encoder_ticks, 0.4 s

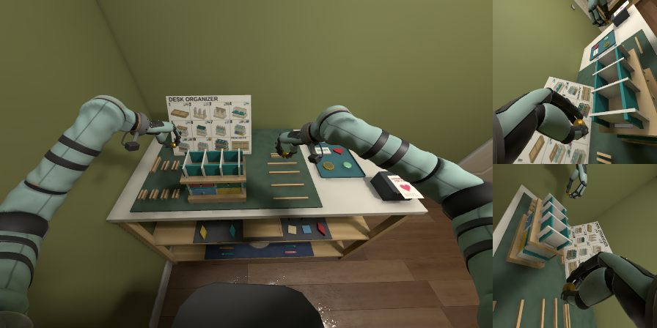R joints 61 53 -47 105 87 -70 22, 527 -108 1046, 18 0 -98, 57 82 11, 12, tips 13 25 104, 18 49 105, 3 50 105. L joints 41 56 -14 100 97 -86 10, 540 272 1066, 18 -1 -98, -70 70 -13, 11, tips 13 -27 104, 17 -49 105, 3 -52 105. Torso joints 300. Base. Camera 109 5 1429, 69 3 -72, 4 -100 0
2747,2652,1512,3241,3040,1254,2297,12,13,25,104,18,49,105,3,50,105,2516,2688,1888,3190,3155,1072,2160,11,13,-27,104,17,-49,105,3,-52,105,300,0,0,2048

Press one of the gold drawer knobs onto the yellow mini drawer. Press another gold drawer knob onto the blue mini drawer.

2750,2643,1510,3222,3043,1256,2285,0,15,39,100,17,39,101,4,46,103,2523,2679,1883,3170,3154,1072,2148,0,13,-40,100,17,-42,102,4,-45,102,300,-72,-22,2095
